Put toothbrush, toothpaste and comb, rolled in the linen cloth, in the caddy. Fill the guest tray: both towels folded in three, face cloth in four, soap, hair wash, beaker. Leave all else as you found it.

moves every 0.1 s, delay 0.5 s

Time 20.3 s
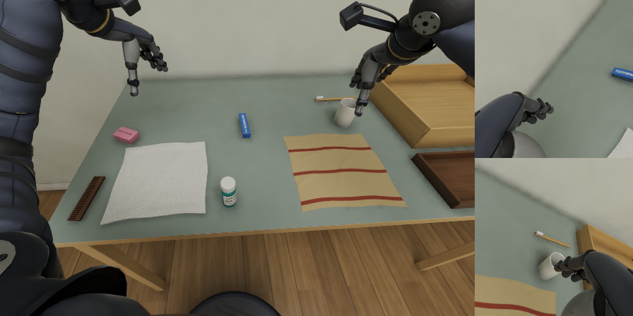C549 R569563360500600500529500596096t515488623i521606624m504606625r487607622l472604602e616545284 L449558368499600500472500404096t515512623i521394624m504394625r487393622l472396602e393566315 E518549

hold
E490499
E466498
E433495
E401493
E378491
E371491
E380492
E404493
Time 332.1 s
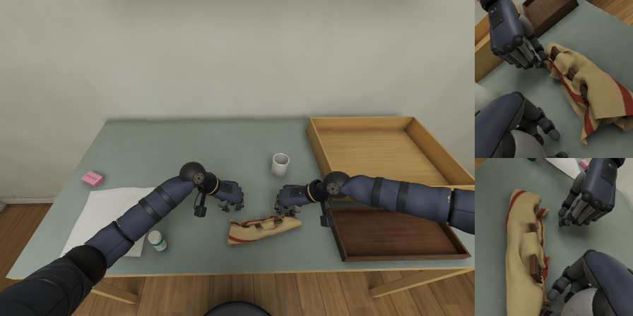C548 R542661337500600500404500527000t516539622i517556623m507543571r490540563l479539557e621577290 L496661339500600500401500488005t515468624i515438625m506457574r490460566l479461559e419617281 E500549

Rm500500497r499501497l500501498 Lt500501500i500502500m500499500r500500501l501500500
Rm500500497l500501498 Lt499500500i500499500m500499500r500500501l501500501
Rt501509497i501490496m500501498 Lt499507502i499494502m500500502
Rt502511496i502489495m500501498r500501499l500501499 Lt500503501i500497501
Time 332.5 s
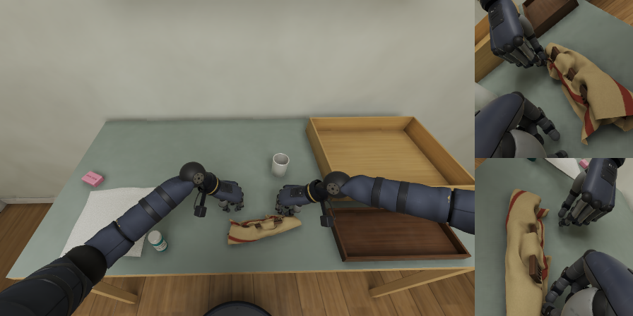C548 R542661337500600500404500527000t516540622i518554623m507543568r491540560l479539555e621577290 L496661339500600500401500488004t515466624i515437625m506457574r490460566l479461560e419617281 E500549

Ri502488495r500502499 Lt501496499i501504499m500500499r500500499l500500499
Lt502487495i502513495m500500497r500500497l500500497
Rt502512495 Lt500500501i500502501m499500500r500500501l500500501
Lt499500500i500499501m500500501r500500501l500500501
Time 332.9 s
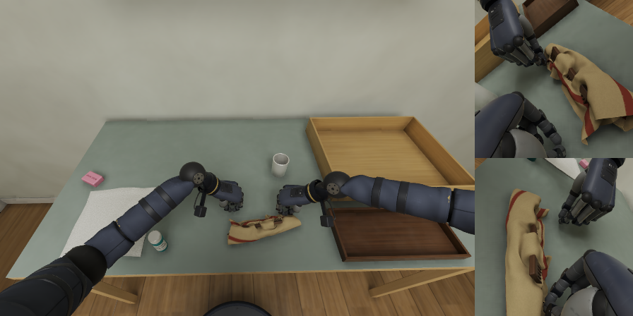C548 R542661337500600500404500527000t515543621i517552623m507544564r490541557l478541552e621577290 L496661339500600500401500488000t515461623i516443624m507456573r490460566l479461559e419617281 E500549

Lt499505502i499494502m500500502r500500502l500500502
Lt500499500i500501500
Lt501493498i501508498m500500498r500500498l500500498
Lt500497501i500503501m499500500r500500501l501500500
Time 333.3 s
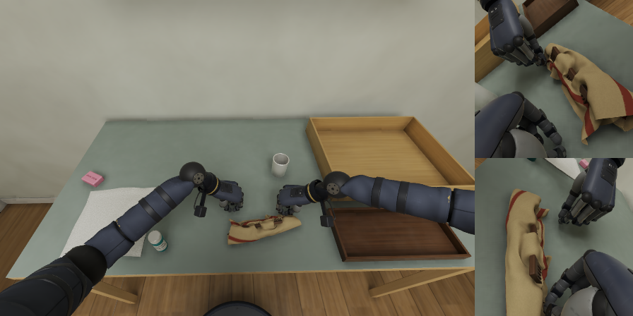C548 R542661337500600500404500527000t515543622i517552623m507545563r490542556l478542551e621577290 L496661339500600500401500488000t516458622i517447623m507456572r490460564l479461557e419617281 E500549

Li500502501m500500501r500500501
Lt500498501i500503501
Lt501494498i501508498m501500500r500500499
Lt501486494i502515494m500500497r500500497l500500498
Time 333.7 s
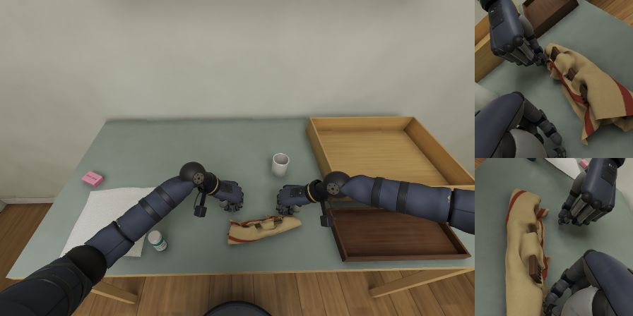C548 R542661337500600500404500527000t515543622i517552623m507545563r490543556l478542551e621577290 L496661339500600500401500488000t515461624i516443625m506456574r490460566l478461559e419617281 E500549

Lt502482493i503518493
Lt500495499i500503499m500500497r500500497l500500497
Lt501497500i500499501r500499499l500500499
Lm500500501r500499501l500500501
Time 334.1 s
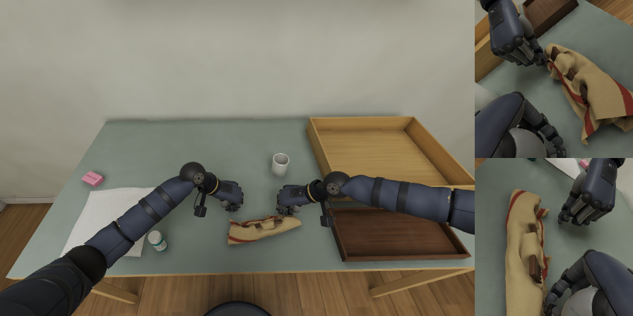C548 R542661337500600500404500527000t515543622i517552623m507545563r490543556l478542551e621577290 L496661339500600500401500488000t515459625i516446626m506456574r490460566l479461559e419617281 E500549

Lt502484494i502513495m500500501
Lt503479491i504520491m500500498r500499498l500499498
Lt503479491i504520491m500500497r500500497l501499498
Lt503480492m500500497r500500497l501499498
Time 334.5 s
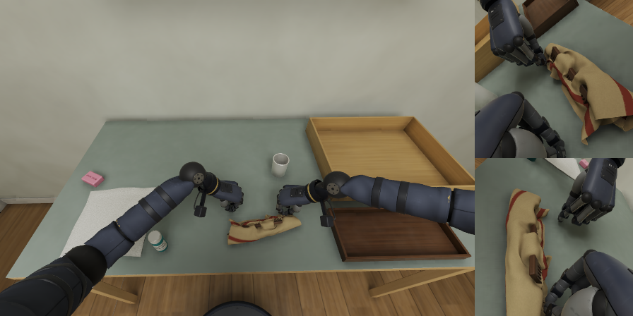C548 R542661337500600500404500527000t515543622i517552623m507545563r490543556l478542551e621577290 L496661339500600500401500488000t514461625i517450625m506456571r490460563l479461557e419617281 E500549

Lt503479491i504521491m500500497r500500497l500499498
Lm500500497l500500498
Lt504480492i504520491m500500497r500500497l500500498
Lt503489497i502510497m500499497r500499498l500499498
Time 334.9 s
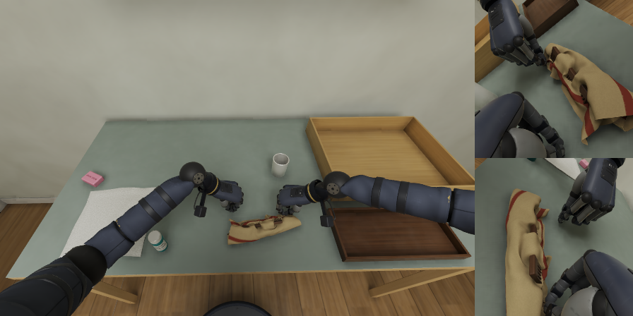C548 R542661337500600500404500527000t515543622i517552623m507545563r490543556l478542551e621577290 L496661339500600500401500488000t514458624i517449625m506456570r490459563l478460556e419617281 E500549

Lt503488496i502510496m500499499l500500499
Lt504483494i503516494
Lt503483493
Lt503482493i503517493
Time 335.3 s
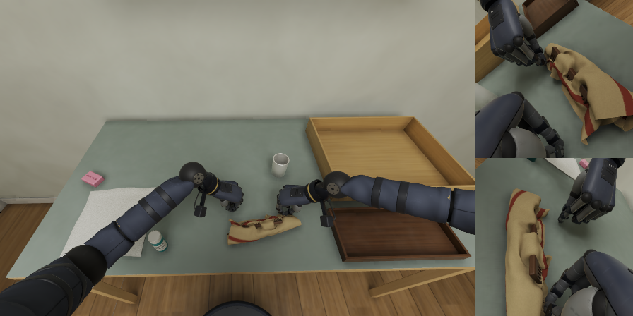C548 R542661337500600500404500527000t515543622i517552623m507545563r490543556l478542551e621577290 L496661339500600500401500488000t513458624i517450625m506456566r490459559l479459554e419617281 E500549

Lt503485494i503515494
hold
Li501515494
Lt503484494i499516493
Lt503490497i496510496
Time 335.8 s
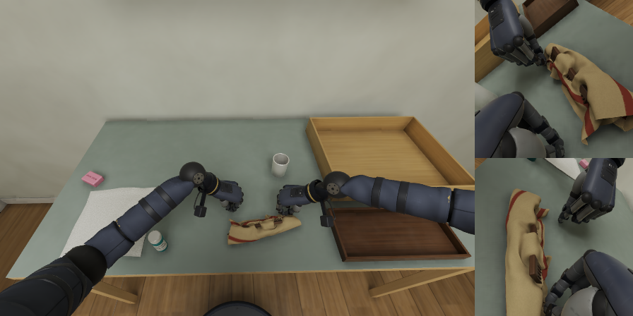C548 R542661337500600500404500527000t515543622i517552623m507545563r490543556l478542551e621577290 L496661339500600500401500488000t513457624i517449626m506455565r490458558l478459553e419617281 E500549

Lt503505502i494494501m500501503r500501503l501501502
Lm500501506r500501505l501501504
Lm500501506r500501506l500501505
Lm500500505
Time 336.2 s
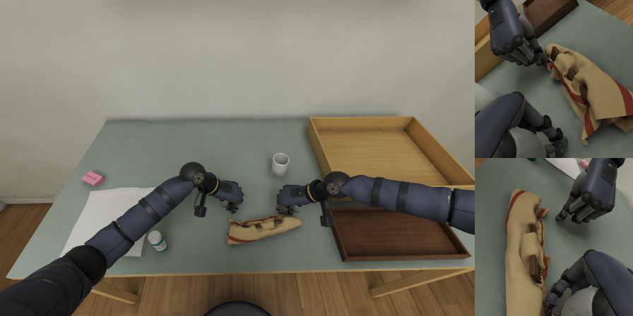C548 R542661337500600500404500527000t515543622i517552623m507545563r490543556l478542551e621577290 L496661339500600500401500488000t512452622i522455624m506455565r490458558l478459553e419617281 E500549

Lm500500503r500500503l500500503
Lm500500502
hold
Lm500500501
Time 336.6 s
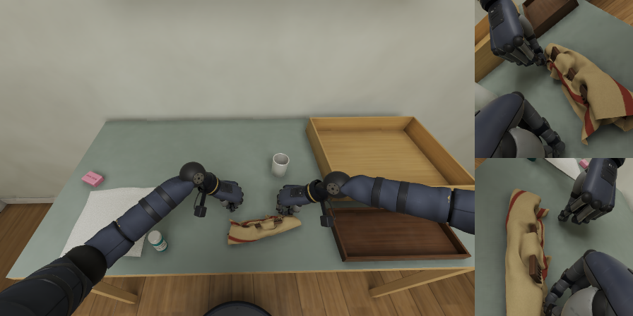C548 R542661337500600500404500527000t515543622i517552623m507545563r490543556l478542551e621577290 L496661339500600500401500488000t508455623i518454624m506456569r491459561l479460556e419617281 E500549

hold
Lr500501501
Rt502506498i501494497m500500502r500500502l500499501
Rt501494501i499505501m500499504r500499503l501497503
Rt500485502i498513502m499499509r500498508l501498507
Rt500485502i498513502m499499506r500499505
Rl500500504
Rt500496501m500500502r500500502l500500502
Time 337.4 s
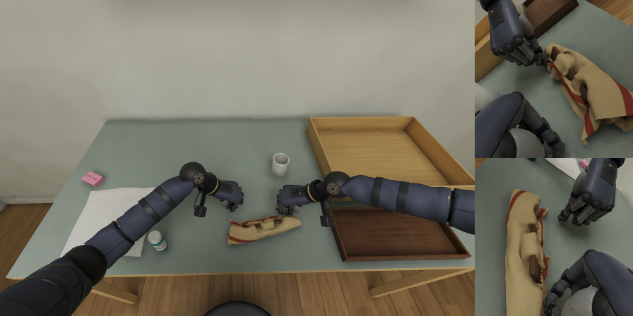C548 R542661337500600500404500527000t515543622i517553623m507545563r490542556l478541551e621577290 L496661339500600500401500488000t508455623i518454624m506457574r491460566l479461559e419617281 E500549

Ri500501500m500500502r500499503
Rm500500502r500500502
Rm500500502r500500502
Rr500500501
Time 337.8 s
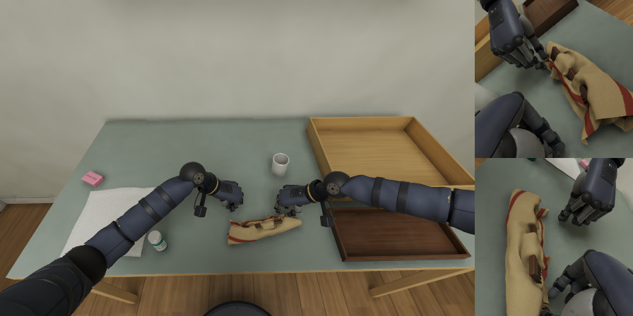C548 R542661337500600500404500527011t515528624i515565625m506543571r490541563l479539558e621577290 L496661339500600500401500488000t508455623i518454624m506457574r491460566l479461559e419617281 E500549

hold
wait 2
R500498500 L500498499
R500496501 L500495498
R500493502 L499492497
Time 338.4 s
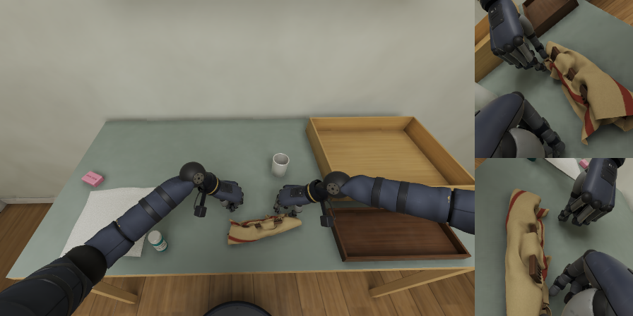C548 R542661337500600500404500527013t515527625i515567625m506543574r490540566l478539559e621577290 L496661339500600500401500488000t508455623i518454624m506457574r491460566l479461559e419617281 E500549

R500491502 L498489496
R500490502 L499486495
R500489502 L500485494
R500489502500501500500 L500488494
R500491501500503500500 L499492493
R499492499500508500500 L500495491
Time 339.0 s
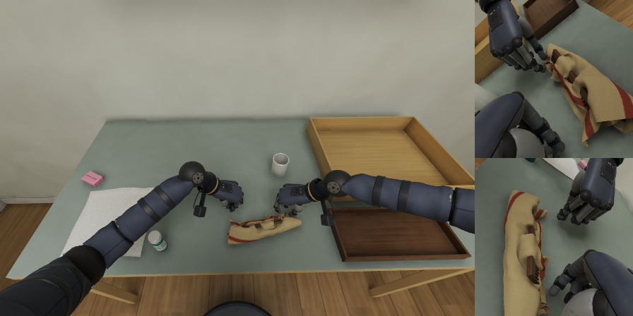C548 R542659338500600500404500527013t515527625i515567625m506543574r490540566l479539559e621576290 L495659338500600500401500488000t508455623i518454624m506457574r491460566l479461559e418617281 E500549

R498492498500513500500 L501497489
R497492497500516500500 L501498488500501500500
R496492496500517500500t500499500i500501500 L501498487500502500500
R496493495500517500500 L502499486
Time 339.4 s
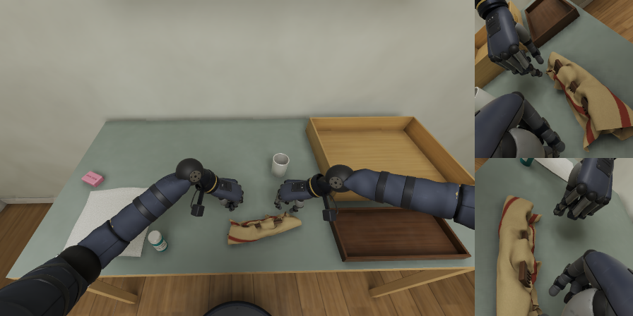C548 R542654338500600500404500528013t515527625i515567625m506543574r490540566l479539559e622574289 L495653336500600501401500488000t508455623i518454624m506457574r491460566l479461559e416616280 E500549

R495494495500516500500 L502500485500501500500
R494494495500516500500e501506496 L502500485500502500500
R494495494500517500500 L501499487
R495497494500517500500 L501499489500501500500
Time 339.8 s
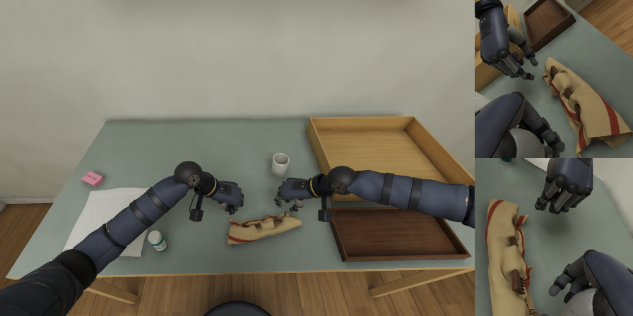C548 R541651338500600500411500546013t515527625i515567625m506543574r490540566l479539559e624573287 L496652331500600501401500489000t508455623i518454624m506457574r491460566l479461559e415617278 E500549

R494498494500516500500 L501500490500501500500
R494499494500516500500 L501501491
R495501494500517500500 L501501492
R495502494500517500500 L501503493
